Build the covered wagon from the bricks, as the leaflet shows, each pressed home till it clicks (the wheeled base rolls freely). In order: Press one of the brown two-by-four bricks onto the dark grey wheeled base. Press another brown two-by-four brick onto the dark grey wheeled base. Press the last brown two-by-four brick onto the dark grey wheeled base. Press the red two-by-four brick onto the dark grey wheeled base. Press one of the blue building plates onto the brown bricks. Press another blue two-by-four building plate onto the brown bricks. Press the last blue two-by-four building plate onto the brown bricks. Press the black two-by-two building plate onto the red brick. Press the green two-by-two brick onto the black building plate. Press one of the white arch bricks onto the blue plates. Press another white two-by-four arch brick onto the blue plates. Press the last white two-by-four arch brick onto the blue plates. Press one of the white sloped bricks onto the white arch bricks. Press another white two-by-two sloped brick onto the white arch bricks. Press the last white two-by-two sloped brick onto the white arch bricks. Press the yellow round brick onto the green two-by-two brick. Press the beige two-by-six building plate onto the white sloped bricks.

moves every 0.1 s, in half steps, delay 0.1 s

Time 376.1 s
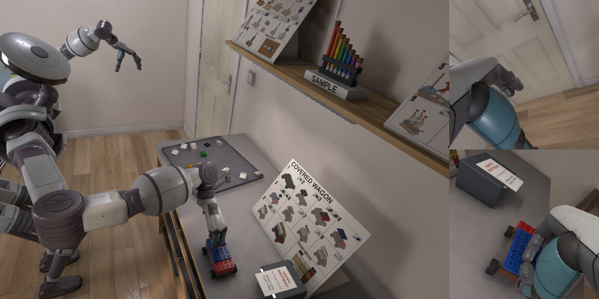C531 R520693412503600495535495406000t524547632i528569634m508554593e418633371 L366627675500600500423500437119t521514652i530370654m506370654e248631667

R501530497t500500501
R501530497m500500496
R501534497
hold
R500536496m500501498
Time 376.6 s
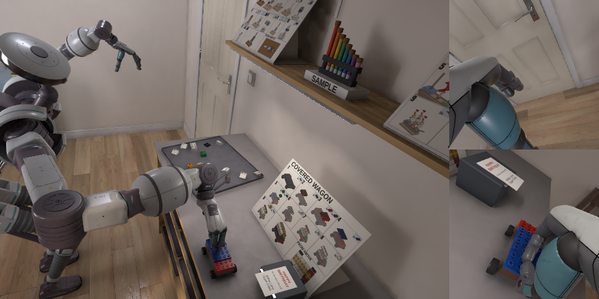C531 R520694412503600495534495406000t524548631i528568633m508554588e418634371 L366627675500600500423500437119t521514652i530370654m506370654e248631667

hold
R502538495
hold
hold
hold
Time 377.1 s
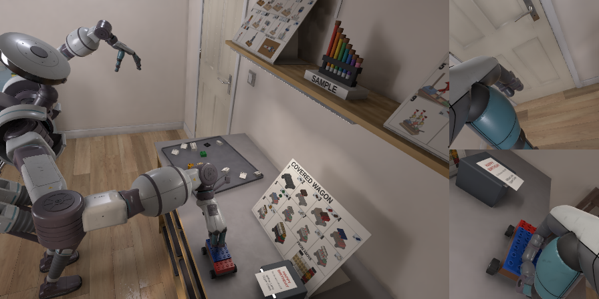C531 R520694412504600496534495406000t524548630i528567632m508555586e418634371 L365627675500600500423500437119t521514652i530370654m506370654e248631667

hold
R504514499501500502500
R501516497500500504500
R501512497
R499504498
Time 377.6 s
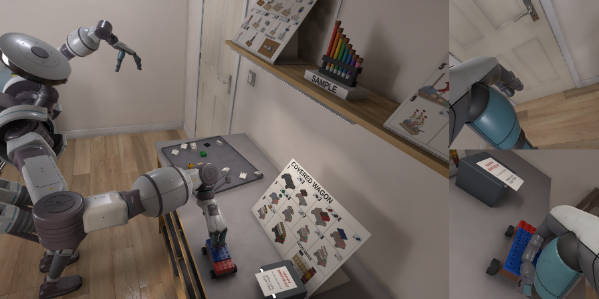C531 R520694412503600496534495406000t524548631i528567633m508555586e418634370 L366627675500600500423500437119t521514652i530370654m506370654e248631667

R499500498
R499498498t500500501
R499498498
Rt500499500i499503501m500498506
Rt500499501
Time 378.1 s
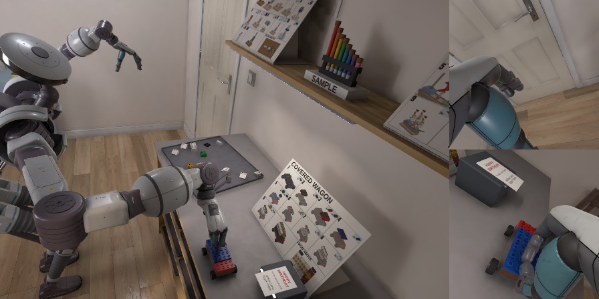C531 R520694412502600495534495406000t524548633i528568635m508555586e418634371 L366626675500600500423500437119t521514652i530370654m506370654e248631667

hold
Rm500501502
L500500500
Rm500501501
hold
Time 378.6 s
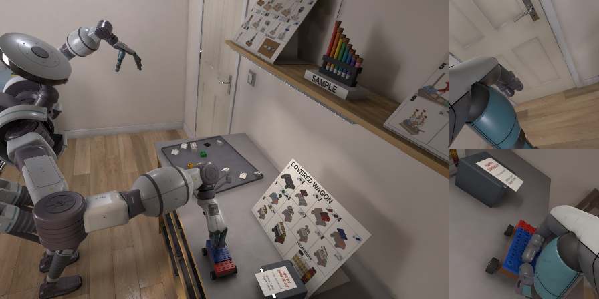C531 R520693412502600495534495406000t524547634i527570635m508554592e418634371 L366626675500600500423500437119t521514652i530370654m506370654e248631667

R500498500t500497500i500503501
R500494500t500494500i499506501
R500486500i499505500
R500474500
R500462504
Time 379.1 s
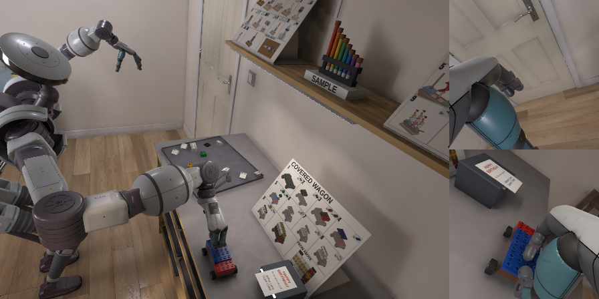C531 R520691412502600495534495406003t524541634i526576636m508554593e418633370 L366626675500600500423500437119t521514652i530370654m506370654e248631667

R501456519500496500500
R501460538500490500500
R503476561500486500500
R502494580500484500500
R501504596500480500500i500499500e531482533
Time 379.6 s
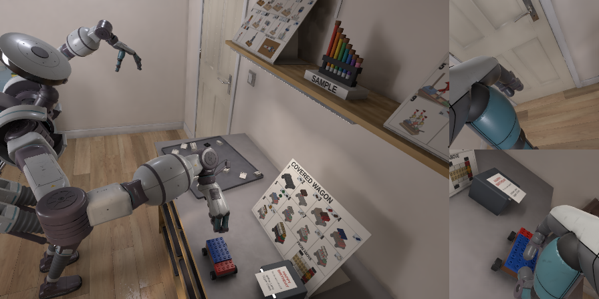C531 R520682422502600496541495409004t524541634i526576636m508554593e420632372 L366626675500600500423500437119t521514652i530370654m506370654e248631667

R501504602500476500500t500499500i500501500
R502502604500474500500
R501504602500472500500t500499500i500502500
R499504601501470502500t500498500e530486536
R496504599503470501500i499502500e528484535
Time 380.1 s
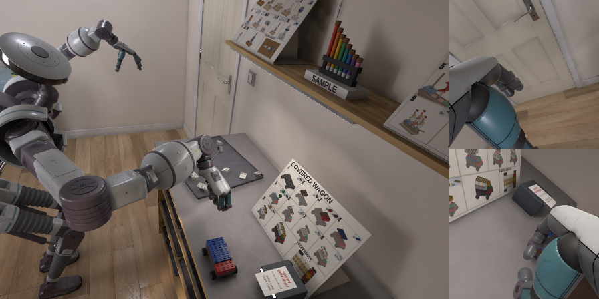C531 R521683449503600495562494421006t524540634i526577636m508554593e429628382 L366627675500600500423500437119t521514652i530370654m506370654e248631667

R497502601502468499500t500498500e528486535
R496502604502466499500i500502500e528490536
R495502602502464499500e526490537 Le500500500
R492504599502464499500e524490536
R492504599502464499500t500499500e523494534
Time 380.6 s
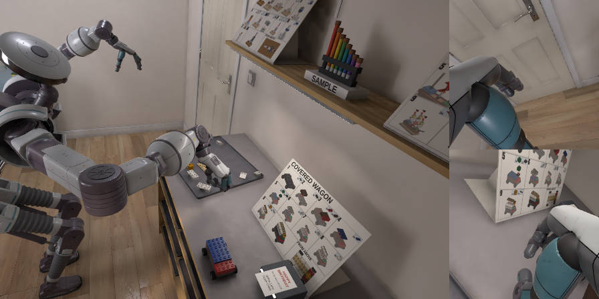C531 R520684476504600496583495444009t524538633i526580636m508554593e437624392 L366627675500600500423500437119t521514652i530370654m506370654e247631667

R492502599502464499500e524494536
R488506596502464499500e522492537 Le497498499
R487508592502464499500e522496537
R487508592503464501500e520498537 Le503506501
R488506596503464501500e521494539
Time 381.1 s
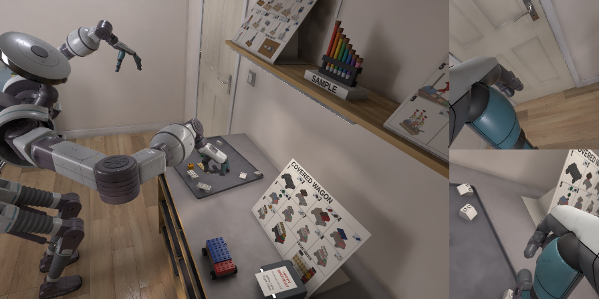C531 R517685503505600498597494474010t524537633i526580636m508554593e444622402 L366626675500600500423500437119t521514652i530370654m506370654e247631667

R486510595500464500500e522498541
R488502596502464499500e520492544
R490504593502464499500
R490506593502464499500
R487506597503464501500e520500548
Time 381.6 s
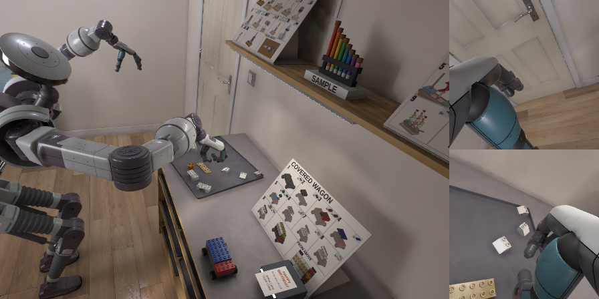C531 R513687528505600499600495508010t524537633i526580636m508554593e450620415 L366626675500600500423500437119t521514652i530370654m506370654e248631667

R485506599503466501500e519498553
R485506599502466499500e519500557
R485508599502466499500e520504559
R487504603502466499500e516502562
R489504602502468499500e517502570
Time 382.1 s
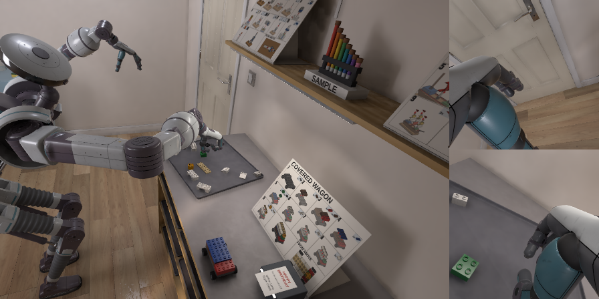C531 R509688555505600501592495539010t524537633i526580636m508554593e455620430 L366627675500600500423500437119t521514652i530370654m506370654e248632667

R487504603503470501500e515502569
R487508603503472501500e514510574
R489506604502474499500e511508577 Le500498500
R490506600502476499500e508508574
R488510590504480499500e506510574
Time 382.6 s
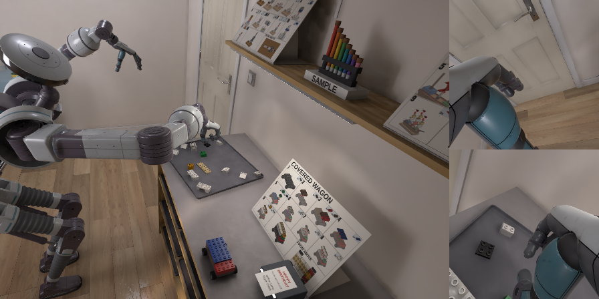C531 R506690583504600502578496562010t524537633i526580636m508554593e459621451 L367626675500600500423500437119t521514652i530370654m506370654e248632667

R489524574502484499500e504518563
R494534553502488499500e503520542
R497546531502492499500e503526526
R500544513502496499500
R503530503502498499500
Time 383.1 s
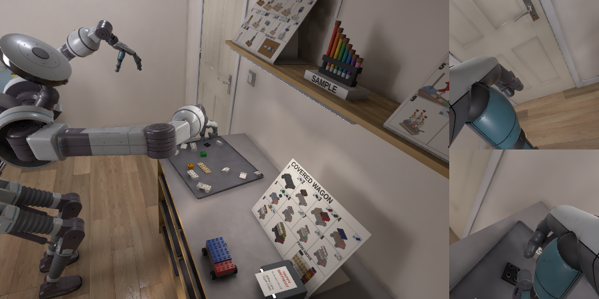C531 R503698599504600503570495571010t524537633i526580636m508554593e460625466 L366627675500600500423500437119t521514652i530370654m506370654e248632667

R500522496
R499512498
hold
hold
hold
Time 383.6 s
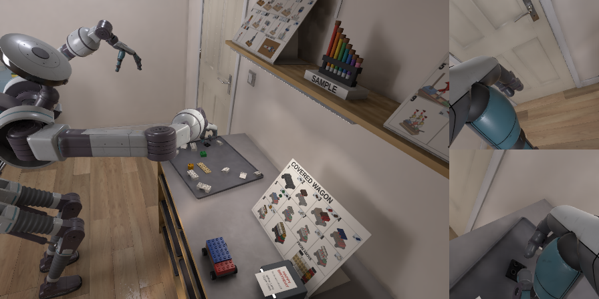C531 R503702599504600504570495572010t524537633i526580636m508554593e461628466 L366626675500600500423500437119t521514652i530370654m506370654e248632667

hold
R499502498
R499506498
R497510499
R498512501
R498510501
R498508501
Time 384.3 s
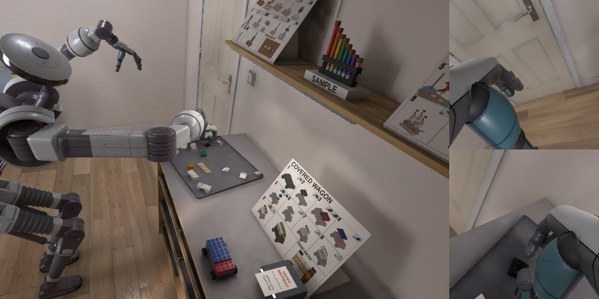C531 R503704598504600504570495572010t524537633i526580636m508554593e461629466 L366626675500600500423500437119t521514652i530370654m506370654e248632667

hold
R497504499
R498504501
R500506500
hold
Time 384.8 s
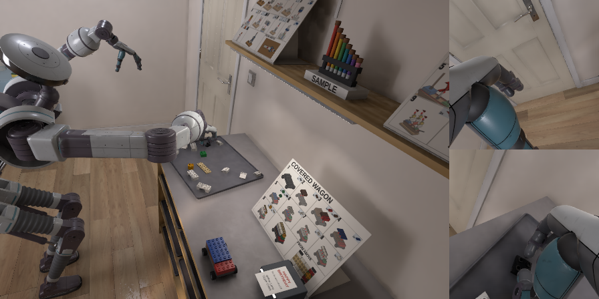C531 R503705599504600504570495572010t524537633i526580636m508554593e461630466 L366626675500600500423500437119t521514652i530370654m506370654e248632667

R500504500
R500504500
R500504500
R500504500
R500504500
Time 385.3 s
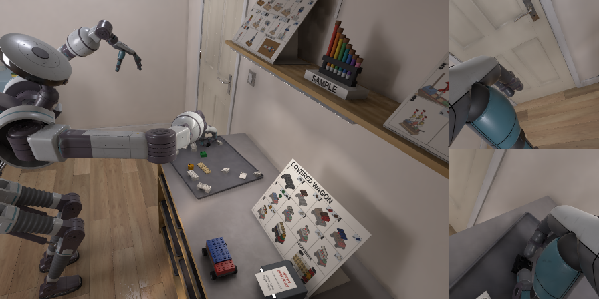C531 R503706599504600504570495572010t524537633i526580636m508554593e461631466 L366626675500600500423500437119t521514652i530370654m506370654e248632667

R500500500
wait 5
Ri500499500
Rt500504500i500496500
Rt500505500i500495500
Ri500495500
Rt500499500i500499500
Rt501501498i501497498m500500499
